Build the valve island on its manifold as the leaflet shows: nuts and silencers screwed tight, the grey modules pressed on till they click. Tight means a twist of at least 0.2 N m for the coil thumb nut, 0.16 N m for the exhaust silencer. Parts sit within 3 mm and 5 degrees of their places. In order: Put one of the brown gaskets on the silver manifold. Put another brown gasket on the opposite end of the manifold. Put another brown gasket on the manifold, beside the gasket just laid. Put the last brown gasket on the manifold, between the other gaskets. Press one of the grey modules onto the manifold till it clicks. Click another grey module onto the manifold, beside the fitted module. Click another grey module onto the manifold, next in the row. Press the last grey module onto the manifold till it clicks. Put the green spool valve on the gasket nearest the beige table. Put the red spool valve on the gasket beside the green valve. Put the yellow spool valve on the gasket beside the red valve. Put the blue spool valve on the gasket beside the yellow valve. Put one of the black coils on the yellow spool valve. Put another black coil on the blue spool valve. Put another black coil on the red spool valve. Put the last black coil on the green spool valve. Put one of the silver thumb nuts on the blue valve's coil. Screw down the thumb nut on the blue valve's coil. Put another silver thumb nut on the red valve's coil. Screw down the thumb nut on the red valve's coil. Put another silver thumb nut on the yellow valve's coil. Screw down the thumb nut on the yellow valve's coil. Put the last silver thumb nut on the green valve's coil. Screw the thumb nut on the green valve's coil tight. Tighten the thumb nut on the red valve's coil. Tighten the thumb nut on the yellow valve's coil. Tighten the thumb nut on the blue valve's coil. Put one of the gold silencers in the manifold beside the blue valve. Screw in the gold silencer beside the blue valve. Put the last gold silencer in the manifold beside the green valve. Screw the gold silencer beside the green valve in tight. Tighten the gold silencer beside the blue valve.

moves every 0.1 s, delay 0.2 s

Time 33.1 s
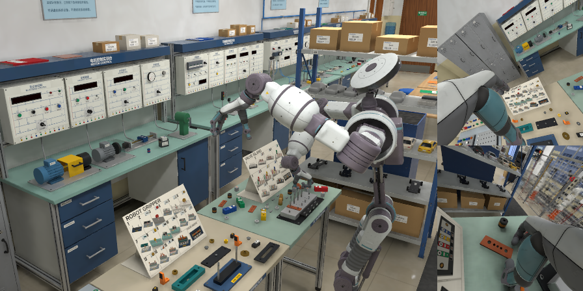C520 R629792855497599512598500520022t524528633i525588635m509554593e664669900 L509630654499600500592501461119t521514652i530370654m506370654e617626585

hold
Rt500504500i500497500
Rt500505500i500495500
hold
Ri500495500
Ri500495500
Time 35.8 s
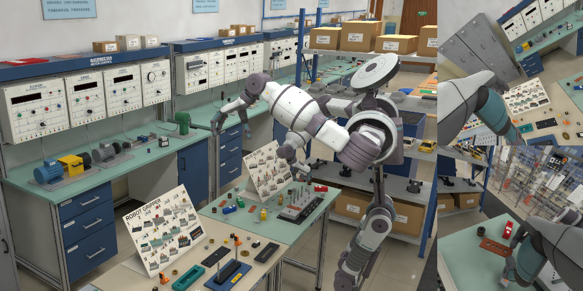C520 R626774847503599513597500478010t524535634i526577635m509555583e668664903 L509630654499600500592501461119t521514652i530370654m506370654e617626585

R493485481499528500500t501512495i502488495e512498504
R493486481499528500500
R493487480499528500500t501513494i502488493m500500498
R493487480499528500500
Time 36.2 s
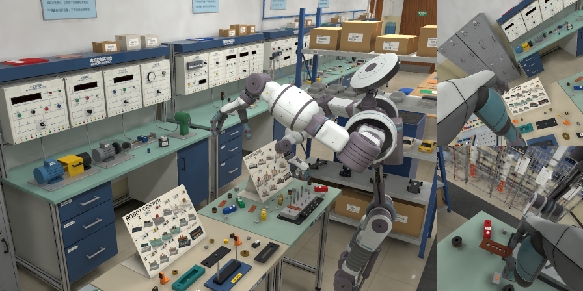C520 R623768838507599511581501442011t524535634i526577636m509556581e672662904 L509629654499600500592501461119t521514652i530370654m506370654e617626585

R494488481499528500500e518497504
R494488481499527500500e518496504
R493489482499527501500e520496505
R495492482499528501500e521498505
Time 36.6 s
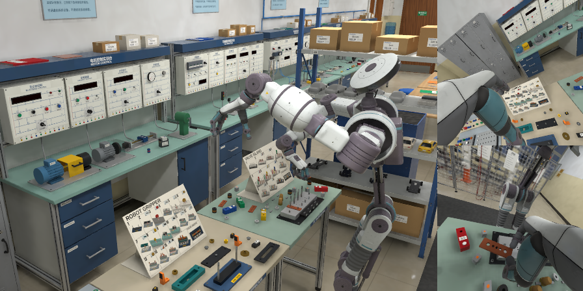C520 R620762830511599507552501415011t524535634i526577636m509556580e678662906 L509630654499600500592501461119t521514652i530370654m506370654e617626585

R494492483499528501500e522498505
R494492483499528501500e521498504
R495495484499528501500e521498504
R495498485499528501500e520499503
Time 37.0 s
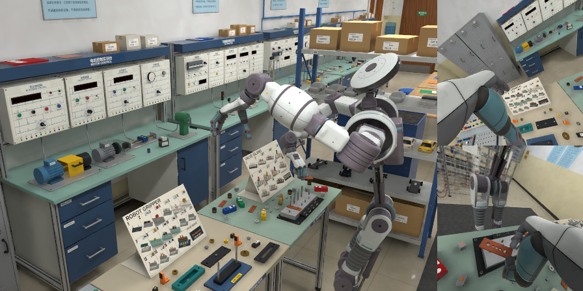C520 R618758823512599503516501401011t524535634i526577636m509556580e685660907 L509630654499600500592501461119t521514652i530370654m506370654e617626585

R495500487499527501500e519499502
R497504488499526501500e516500501
R498508491499523501500
R499511494499520501500
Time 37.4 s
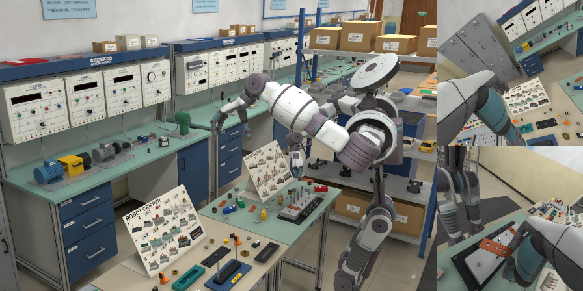C520 R615756816512599498477501403011t524535634i526577636m509556580e692659908 L509629654499600500592501461119t521514652i530370654m506370654e617626585

R499512497500516501500
R500512498500512501500
R500509499500507501500
Rt501512495i502489494m500500499
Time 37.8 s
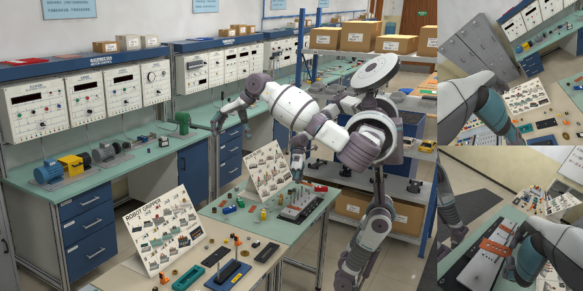C520 R614760813511599494450501414011t524535634i526577636m509556580e696661909 L509630654499600500592501461119t521514652i530370654m506370654e617626585

Rt501508497i502492497
Rt500507497i501494497
hold
hold
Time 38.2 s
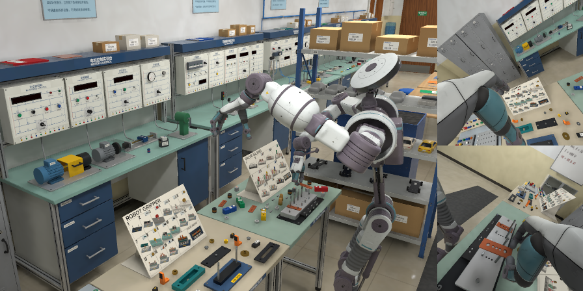C520 R614763813510599494444500417011t524535634i526577636m509556579e697661909 L509629654499600500592501461119t521514652i530370654m506370654e617626585

hold
hold
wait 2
R500500500499501498500
R500501500497502494500
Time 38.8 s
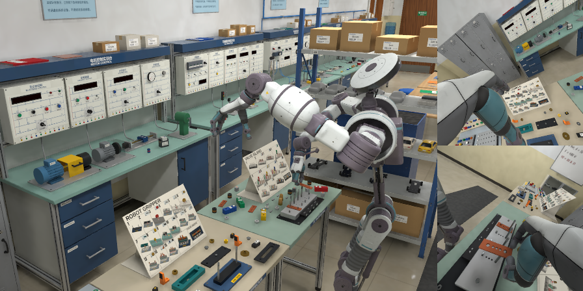C520 R614763813510599494444500417011t524535634i526577636m509555579e697662909 L509630654499600500592501461119t521514652i530370654m506370654e617626585

R500503500496503491500
R499503500496504490500
R499502500497503493500
R500501500498501496500e495498500
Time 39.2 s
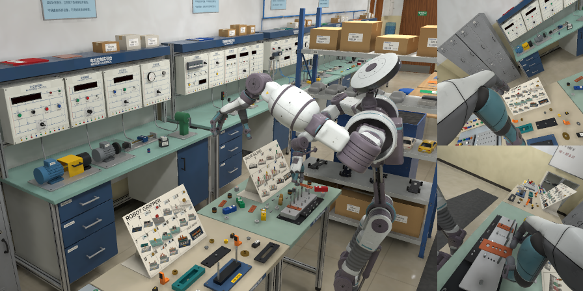C520 R615763813518598489442502419011t524535634i526577636m509555579e696662909 L509630654499600500592501461119t521514652i530370654m506370654e617626585

R501501500499500499500
R500502500
R500503500
R500503500
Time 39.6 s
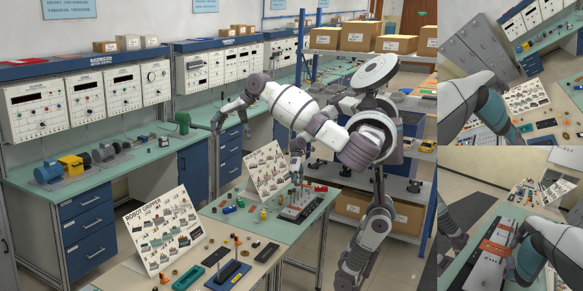C520 R615764813523596487441503420011t524535634i526577636m509555579e694662908 L509629654499600500592501461119t521514652i530370654m506370654e617626585

R500503500
R500503500
R500502500
R500502500
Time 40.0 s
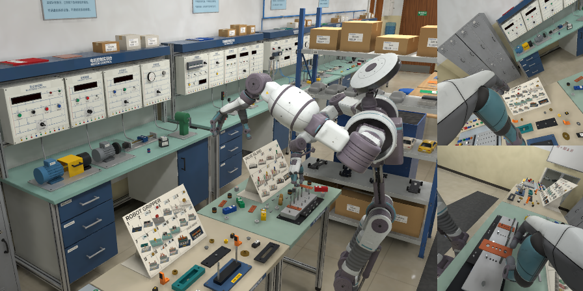C520 R615765812523596486441503420011t524535634i526577636m509555579e693663908 L509630654499600500592501461119t521514652i530370654m506370654e617626585

R500503500
R500505500
R500506500
R500506500
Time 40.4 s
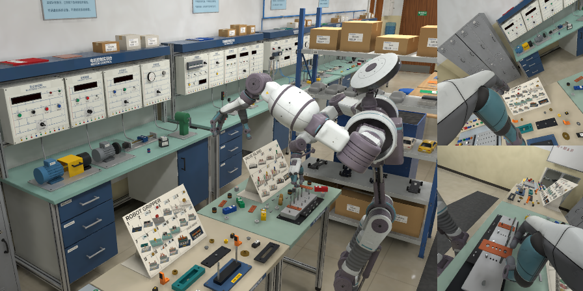C520 R615766812523596487441503420011t523535634i526577636m509555579e693663908 L509630654499600500592501461119t521514652i530370654m506370654e617626585

R500506500
R500506500
R500506500
R500506500
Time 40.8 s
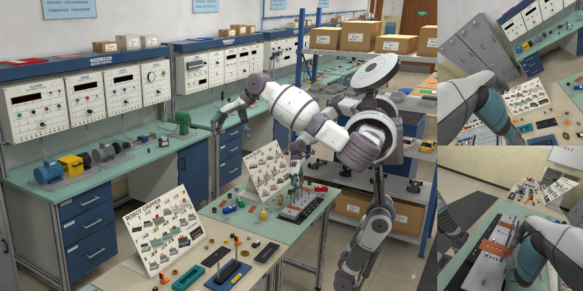C520 R615769813523596487441503420011t523535634i526577636m509555579e692665908 L509630654499600500592501461119t521514652i530370654m506370654e617626585

R500506500
R500506500
R500506500
R500506500
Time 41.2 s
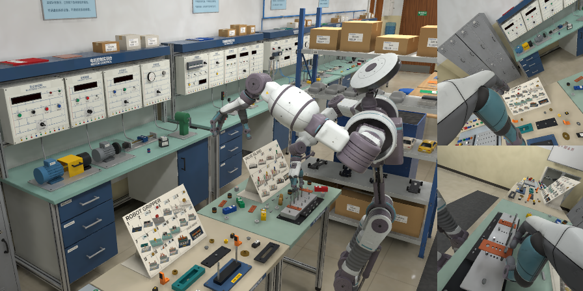C520 R615771813523596487441503420011t523535634i526577636m509555579e692665908 L509630654499600500592501461119t521514652i530370654m506370654e617626585

R500506500
R500506500
R500506500
R500506500
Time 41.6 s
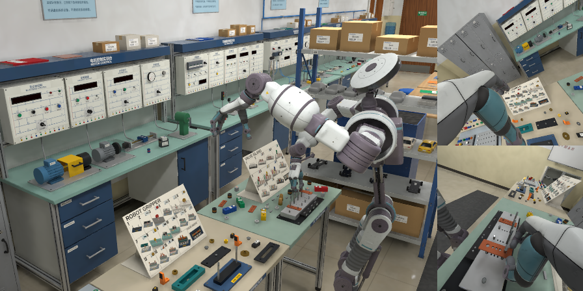C520 R615774812523596487441503420011t523535634i526577636m509555579e691667908 L509630654499600500592501461119t521514652i530370654m506370654e617626585

R500506500
R500506500
R500505500
R500505500e496499499
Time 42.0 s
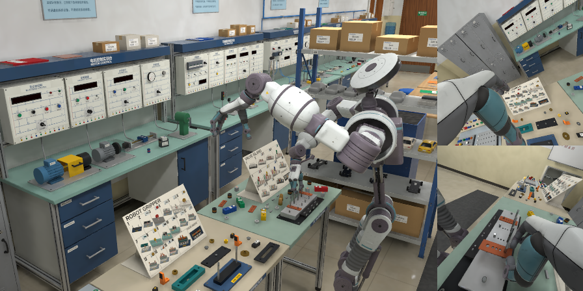C520 R615776812523596487441503420011t523535634i526577636m509555579e690668907 L509630654499600500592501461119t521514652i530370654m506370654e617626585

R500505500
R500505500
R500505500
R500503500t502507497
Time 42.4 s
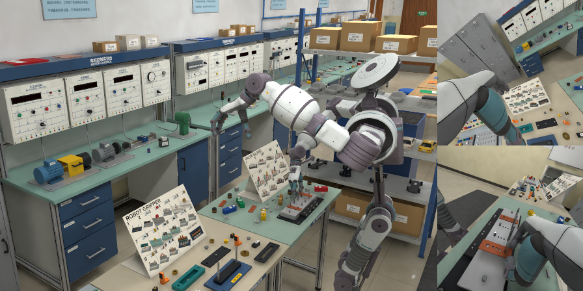C520 R615778812523596487441503420011t523535634i526577636m509555579e689668907 L509629654499600500592501461119t521514652i530370654m506370654e617625585

R500503500
R500504500
R500504500
R500505500
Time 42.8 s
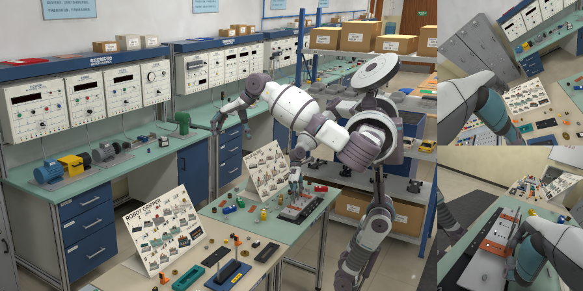C520 R615780813523596487441503420011t524535634i526577636m509555579e689669907 L509630654499600500592501461119t521514652i530370654m506370654e617625585

R500505500
R500504500
R500503500
R500503500
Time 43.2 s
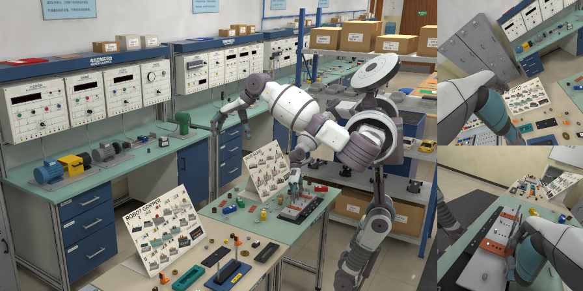C520 R615782812523596486441503420011t524535634i526577636m509555579e688670906 L509630654499600500592501461119t521514652i530370654m506370654e617625585

R500503500
R500502500
R500502500
R500503500t501508497i501492497
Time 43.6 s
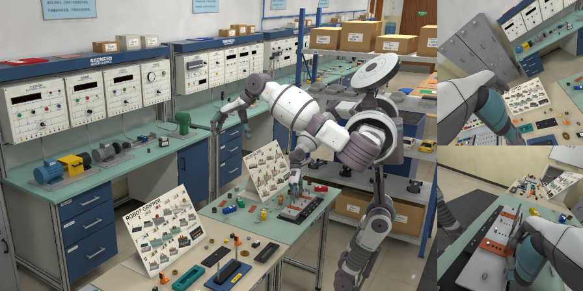C520 R615783812523596487441503420011t524535634i526577635m509555579e688671906 L509630654499600500592501461119t521514652i530370654m506370654e617625585

R500500500t501510497i502491496
Rt501511496i502490495
hold
hold
hold
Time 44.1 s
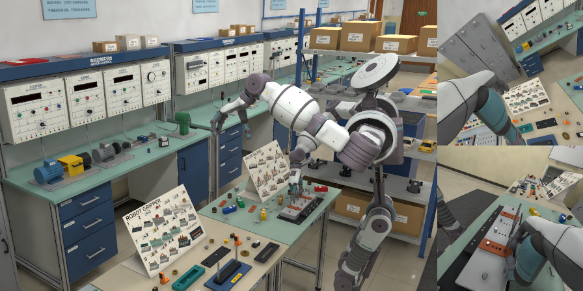C520 R615783812523596487441503420011t524535634i527577635m509555579e688671906 L509630654499600500592501461119t521514652i530370654m506370654e617625585

hold
Rt501510496i501491496
Rt501506497i501493497m500501499 L500501500
L500504500500499500500
L499508499500498499500
L498513499500497498500e500505499
L498519499500496498500e501508498
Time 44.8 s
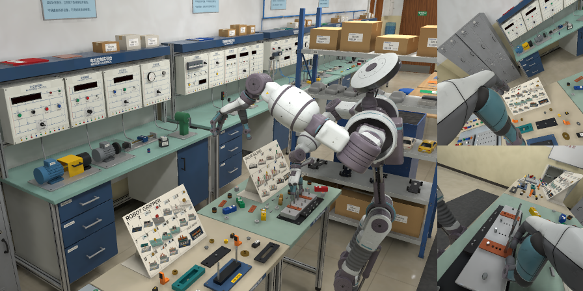C520 R615783812523596487441503420011t524535634i526577635m509556578e688671906 L509630654499600500592501461119t521514652i530370654m506370654e617626585

L499524500500496498500e499513498
Rm500499501 L499528501500495498500e498517498
L498532502500494497500e496518499
L497536505500494497500e495519500
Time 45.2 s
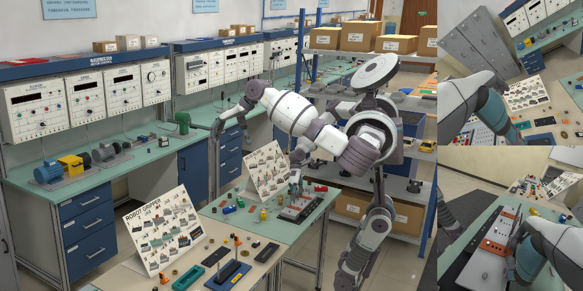C520 R615783813523596487441503420011t524535634i526577635m509556578e688671906 L508639654502600500594498467119t521514652i530370654m506370654e616632584

L497537509500494497500e493520501
L498539513499494498500e493520502
L499540516499494498500e490522503
L500540520500494498500e489524504
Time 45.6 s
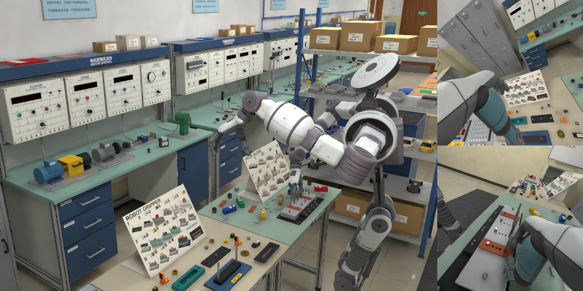C520 R615783812523596487441503420011t524535634i526577635m509555579e688671906 L507654657507600501597494475119t521514652i530370654m506370654e613640585

Re500502501 L500542525500494498500e487525506
L500538529499495499500e486520507
Rt500508497i501492497 L500536534499496501500e484521509
Rt500509497 L502542542499496501500e478525513
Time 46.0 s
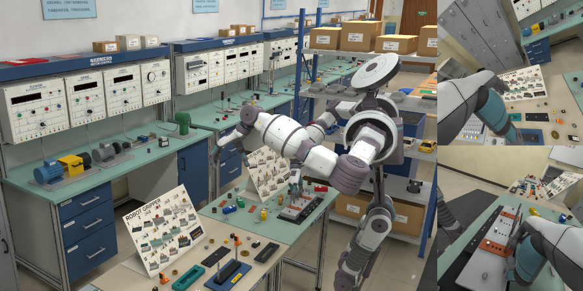C520 R615783812523596487441503420011t524535634i526577635m509555579e688671906 L507669664509600501598491483119t521514652i530370654m506370654e609648586

Rt500507497i501494497 L502540542499497500500e479522513
Ri501493497 L502527537499498501500e482514512
L504520536500499503500e483511513
L506521536500499502500e483511512
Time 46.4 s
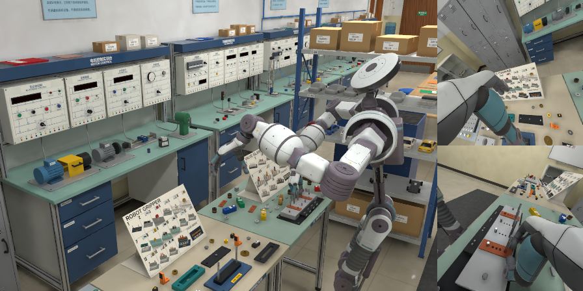C520 R615783812523596486441503420011t524535634i526577636m509555579e688671906 L508683678509600501599491488119t521514652i530370654m506370654e603656590

L506518534500499503500e483508513
L505514532500500503500e485506511
Rt501508497i502492497 L505511528500500503500e487505510
Rt501510496i502491496 L505508524500500502500e488503509
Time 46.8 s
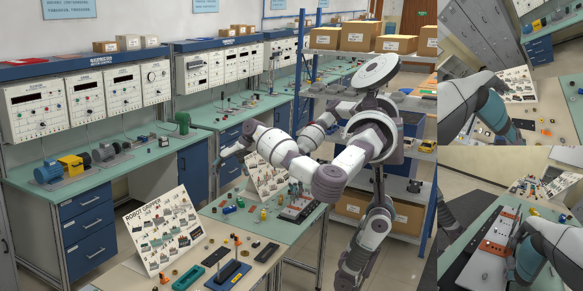C520 R615783812523596487440503420011t524535634i526577635m509555579e688671906 L509691693505600500599495490119t521514652i530370654m506370654e595660596

Rt501511496i502490496 L505506520500500502500e490502508
Rt501512495i502488495 L504505515500501502500e493502506
Rt501514494i502487494 L503503510e496501504
L502502506e497500503
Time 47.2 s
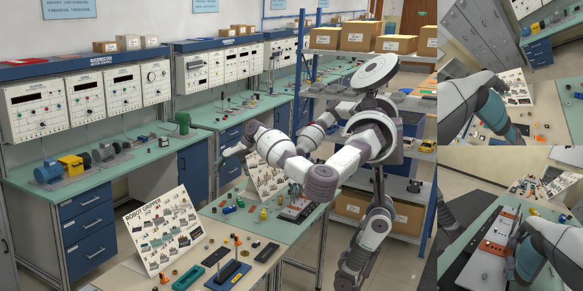C520 R615783812523596486440503420011t525535634i527577636m509555579e688671906 L511695704501600500600499490119t521514652i530370654m506370654e590662600

hold
Rt501512495i502489495
Rt501510496i502490496
Rt501512495i502489495
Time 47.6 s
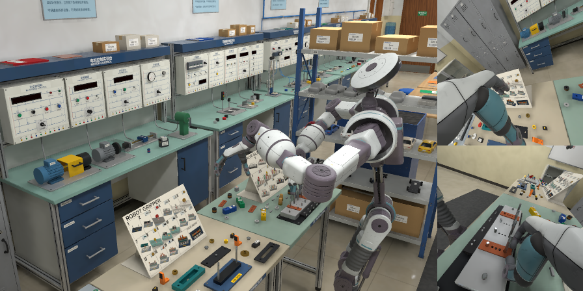C520 R615783812523596486440503420011t524535634i527577636m509555579e688671906 L512696706500600500599500490119t521514652i530370654m506370654e589662601

Ri502488494
Li499500500m500508500
Li496500500m500539493
Li493500499m501567467
Li493500499m502561446
Li497499500m499533454
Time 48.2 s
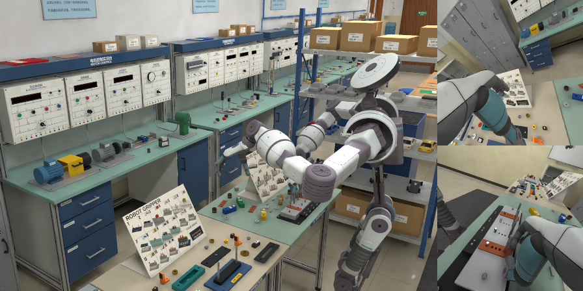C520 R615783813523596486440503420011t525535634i527577636m509555579e688671906 L512696706500600500599500490115t521514652i528371654m506385654e589662601

Lm501510473
Li498500500m501502489
hold
Rt500510496i501491496 Lt500499500i499502500
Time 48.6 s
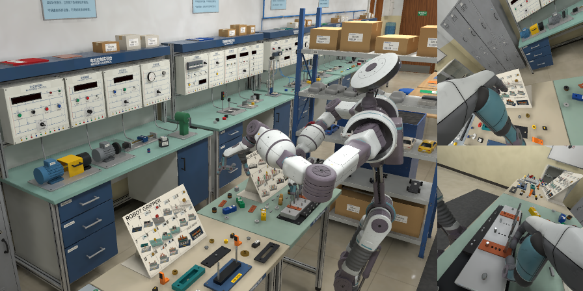C520 R615783813523596486440503420011t525535634i527577636m509555579e688671906 L512696706500600500599500490086t521514652i523370653m508446599e589662601

Rt500503499i500497499 Lt500495501i500504501
Rt500499500i500501500 Li500504501
hold
Rt500498500i500501500
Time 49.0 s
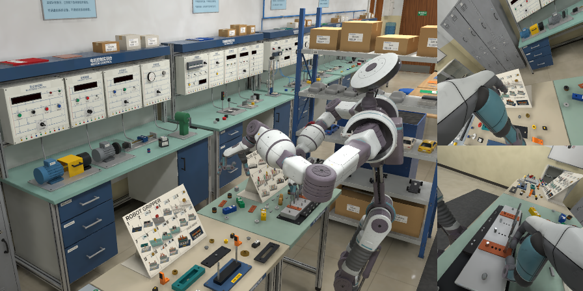C520 R615783812523596486440503420011t525535634i527577636m509555579e688671906 L512696706500600500599500490082t522512652i522373653m508446594e589662601

Ri500502500
Rt500496500i500504500
Rt500494500i499508500m500499504
Ri499508500m500499508
Rt500498500i499505500m500498509
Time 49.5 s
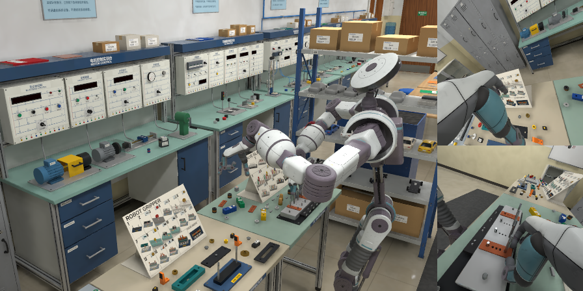C520 R615783812523596487441503420018t525530634i527582636m509555580e688671906 L512695706500600500599500490078t522509653i522375654m508446594e589662601

Rm500500508 L501502502t500496501i500504501
R500498500t500501499i499501499m500500506 L503511509501501500500t500493501i500507501
R500496500m500501504 L507522517502502500500t500490500i500510500
R500492500 L511535527503504500500t500489500i500511500
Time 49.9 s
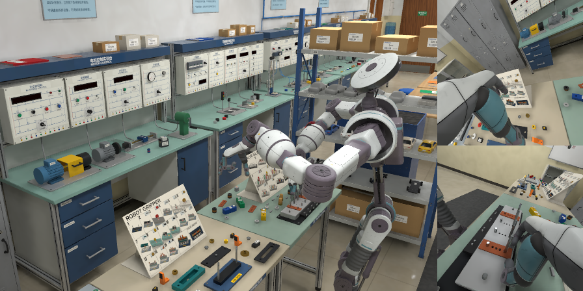C520 R615783812523596487441503420022t525528634i526587636m509554590e688671906 L512696707500600500599500490075t522507653i522378655m508446594e589662601

R499488502 L513544534503505500500t500490500i500510500
R496483509 L515550540504505499500t500491500i500510499
R493477518501500501500 L516551541504505499500t500491498i500510493
R491469530501499502500 L517552542504506500500t500490491i501510487e490527518
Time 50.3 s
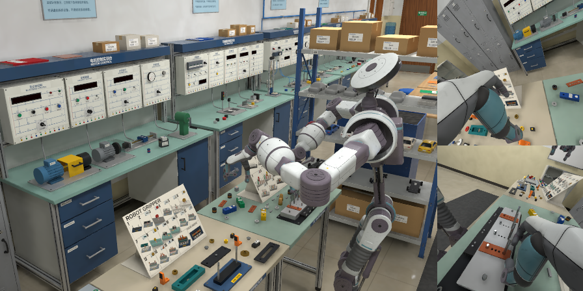C520 R615779813523596487440503420022t524529633i525588635m509554592e689670907 L516711719501600504599500484055t522494654i522392655m508446594e586668604

R489461538501499502500 L517553542505506500500t501490486i502509484e491528519
R487455543501499502500 L517552542505506499500t502491482i502508487
R486452545502499502500e523479503 L517553541505506499500t502493488i502509494
R485451546502499503500e522479502 L516553541505506499500t501493494i501503498
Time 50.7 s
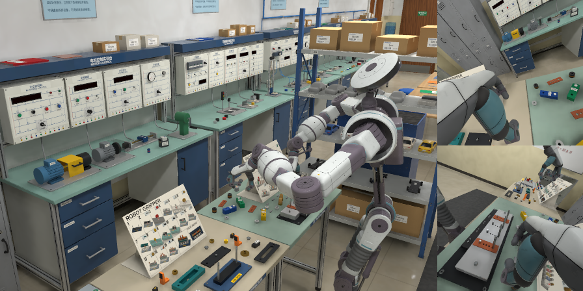C520 R611765826520597488441502419022t524529633i525588635m509554592e697663909 L523733737503599510597500476033t523480642i524406639m508446594e582680612

R485451546502499503500e520482501 L516553541504505499500t500496498i500503499
R486452545503498503500e517485501 L516554541504505499500i500503500
R486451545503498504500e513486500 L516552542504505500500
R486451545503499504500 L515552539504504500500t500498500
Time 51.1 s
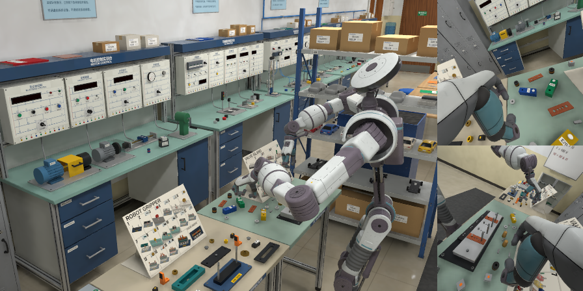C520 R605745845515598491442501418022t524529633i525588635m509554592e708655910 L530755755506599515595499468023t524473633i525412635m508446594e579694623

R485450546503499504500 L513548535503503500500t500499500i500501499m500500499
R486451545502499504500 L512544529t501495499i501505498m501500497
R486452545502498504500 L509536524t500498500i500500499m500499500e502524523
R486453543503498503500 L506527518t500498500i500502500m500499500e501517517
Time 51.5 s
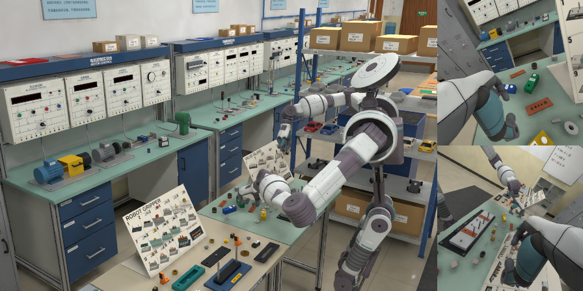C520 R598724864508600495444501417022t524529633i525588635m509554592e714650910 L536776771508598519593500463020t524471633i525415635m508446593e579710635

R487457540503499503500e495488500 L504519513t500500501i500497501m500500501e502512512
R488462534503499503500e495488500 L502510506
R491468528502499503500 L501503502
R494477521
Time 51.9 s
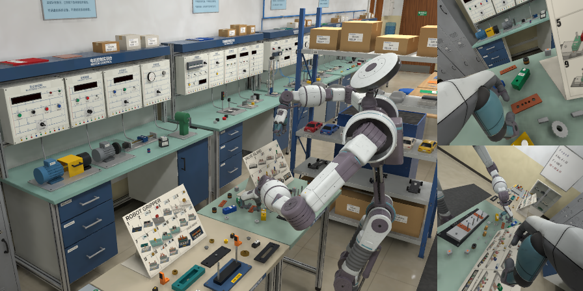C520 R593705882503600498445500416022t524529633i525588635m509554592e714646910 L538786778508598519593500463017t524468633i526416635m508446593e580718643

R495483516501500501500
R496491509 L499500500
hold
hold
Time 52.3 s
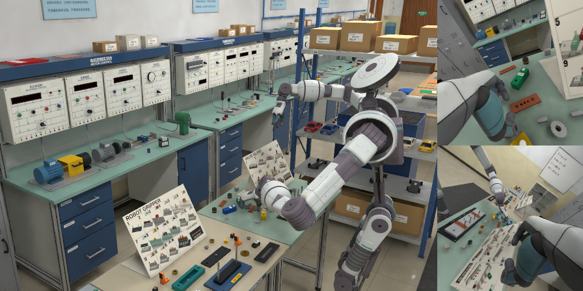C520 R590696890500600499446499416022t524529633i525588635m509554592e713644910 L539786778507598519593500463018t524469634i526415635m509446593e581718643

hold
hold
L500501501
L499503501
L499504501
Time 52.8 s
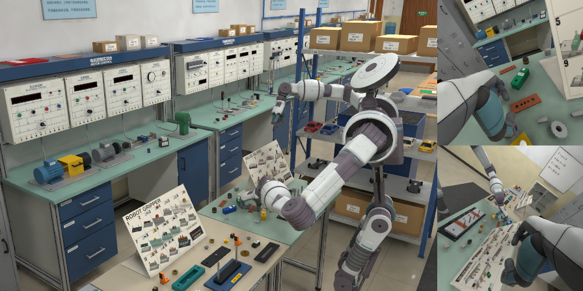C520 R590695890500600500446500416022t524529633i525588635m509554592e712644910 L539786778507598519593500463018t524469634i526415635m509446593e581718643

L500504501500501499500
L500504501
L500504500
L500503500
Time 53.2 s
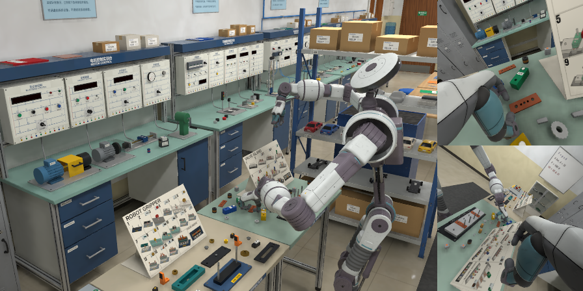C520 R590695890500600500446500416022t524529633i525588635m509554592e712644910 L538788778508598519593500462018t524469634i526415635m509446593e581719644

L500503500
L500503500
hold
L500502500
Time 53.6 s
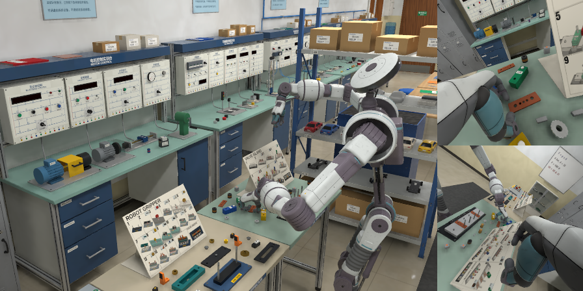C520 R590695890500600500446500416022t524529633i525588635m509554592e712644910 L538789778508598519593500462018t524469634i526415635m509446593e581719644

L500502500
L500503500
L500503500
L500500500
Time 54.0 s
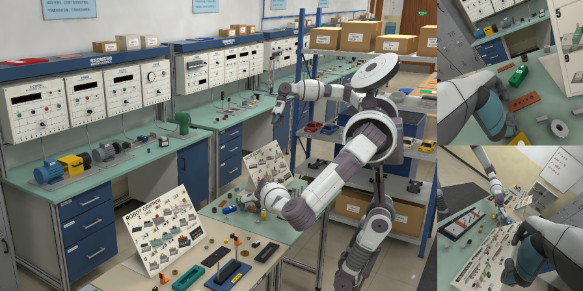C520 R590695890500600500446500416022t524529633i525588635m509554592e712644910 L538790778508598519593500462018t524469634i526415635m509446593e581720645

hold
hold
hold
hold
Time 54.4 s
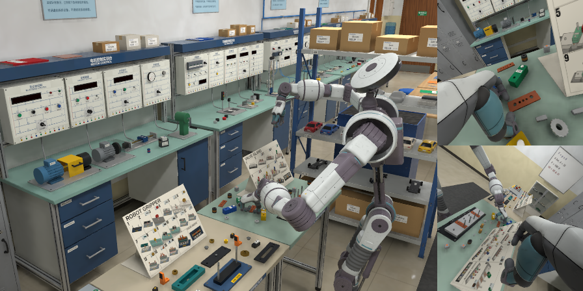C520 R590696890500600500446500416022t524529633i525588635m509554592e712644910 L538790778508598519593499462018t524469633i526415635m509446593e581720645

hold
Lt500499500i500501500
Lt500495500i500504500
Li500505500
Li500505500
Li501505500
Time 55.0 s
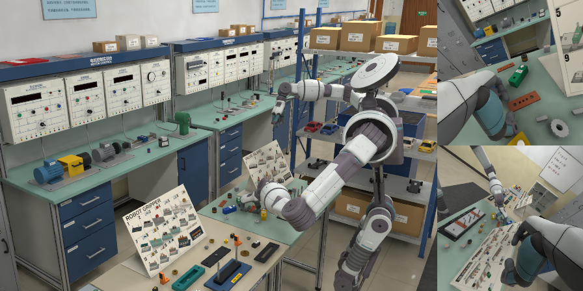C520 R590695890500600500446500416022t524529633i525588635m509554592e712644910 L538790778508598519593500462013t524465633i526418635m509446593e581720645

Lt500499500i501505501
Lt500502499i500501499
Lt500499498i500502498m500500498
Lt500496498i500504498m500500497
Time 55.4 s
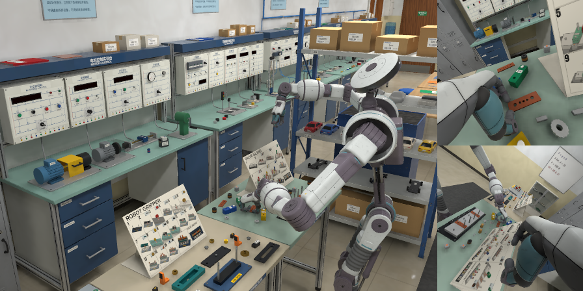C520 R590695890500600500446500416022t524529633i525588635m509554592e712644910 L538790778508598519593500462010t524464634i526422636m509446593e581720645

Lt500496499m500500497
Lm500500497
Li501505499m500500497
Lt501495498i501505498m500500496
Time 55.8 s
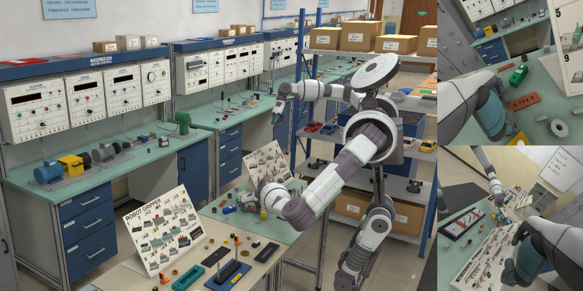C520 R590695890500600500446500416022t524529633i525588635m509554592e712644910 L538790778508598519593500462010t524464633i526422635m509446590e581720644

L500500500t500494498i501506498m500500496
L500495500501504500500m500500496
L501488500501510500500m500500496
L502480501500517501500t501493498m500500496
